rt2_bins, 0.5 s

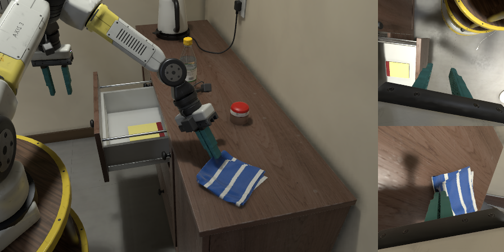R 560 -388 256, -1 -54 -84, -2 -84 54, 2. L 481 128 345, 0 0 -100, -63 78 0, 41. Camera -87 -698 884, 68 42 -60, 52 -85 0

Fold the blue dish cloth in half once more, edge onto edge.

0 121 111 144 183 125 91 255 135 80 128 130 125 118 161
